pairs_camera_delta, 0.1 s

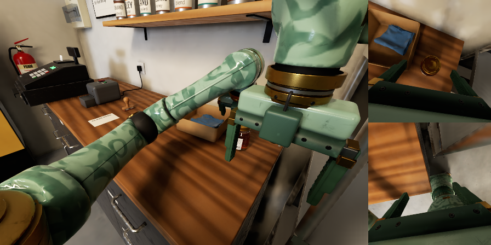R 127 74 238, 0 87 49, 74 33 -58, 110. L 191 -22 516, 29 47 83, 85 26 -45, 110. Camera 1270, 0 -87 -49

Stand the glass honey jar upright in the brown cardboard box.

R: position x=+0 y=+0 z=+0 | L: position x=+10 y=+30 z=-7 rotation rx=-1.1 ry=+2.5 rz=+1.4
